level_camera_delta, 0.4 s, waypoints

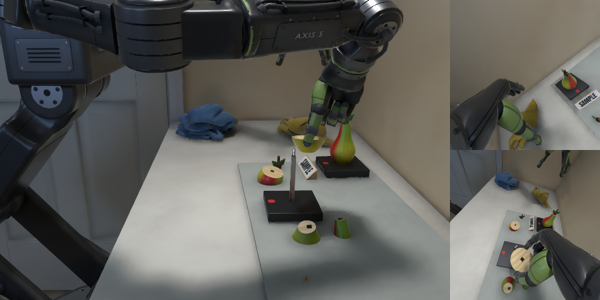R 144 210 686, -33 94 -7, 21 15 97, 35, tips 15 11 125, 15 78 126, 6 45 63, -10 43 56, -22 41 51. L 197 131 1079, 0 100 0, -100 0 4, 96, tips 15 12 123, 21 -106 124, 4 -106 125, -13 -107 122, -28 -104 102. Base. Camera 382, 0 32 95, 100 1 0

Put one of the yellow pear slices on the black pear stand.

R484504542499442500485t501511499i501488499r500500500l500500500 L500500501500500500500 B500500500
